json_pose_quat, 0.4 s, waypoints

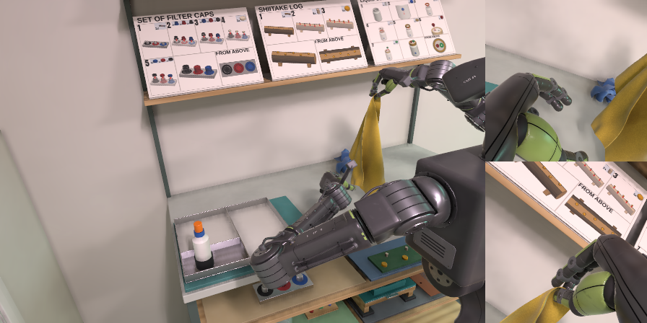R 504 -62 434, 63 12 -77, 75 15 64, 0, tips 14 38 125, 25 51 126, 7 49 125, -10 43 56, -22 41 51. L 439 92 149, 34 -82 -46, -94 -32 -13, 62, tips 15 -8 125, 24 -85 125, 7 -85 126, -10 -40 66, -21 -39 59. Base. Camera -406 671 699, 88 -23 -41, -28 -95 -9
{"right": {"position": [0.504, -0.062, 0.434], "rotation": [0.218, 0.599, 0.725, 0.262], "gripper": 0.000, "thumb": [0.014, 0.038, 0.125], "index": [0.025, 0.051, 0.126], "middle": [0.007, 0.049, 0.125], "ring": [-0.010, 0.043, 0.056], "little": [-0.022, 0.041, 0.051]}, "left": {"position": [0.439, 0.092, 0.149], "rotation": [0.253, 0.675, -0.526, 0.452], "gripper": 0.062, "thumb": [0.015, -0.008, 0.125], "index": [0.024, -0.085, 0.125], "middle": [0.007, -0.085, 0.126], "ring": [-0.010, -0.040, 0.066], "little": [-0.021, -0.039, 0.059]}, "base": [0.000, 0.000, 0.000]}

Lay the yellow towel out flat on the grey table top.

{"right": {"position": [0.504, -0.063, 0.434], "thumb": [0.019, 0.075, 0.106], "index": [0.019, 0.033, 0.117], "middle": [0.005, 0.034, 0.116], "ring": [-0.010, 0.044, 0.055], "little": [-0.021, 0.041, 0.051]}, "left": {"position": [0.431, 0.053, 0.139], "rotation": [0.253, 0.728, -0.356, 0.528], "gripper": 0.061, "middle": [0.007, -0.084, 0.126]}, "base": [0.000, 0.000, 0.001]}
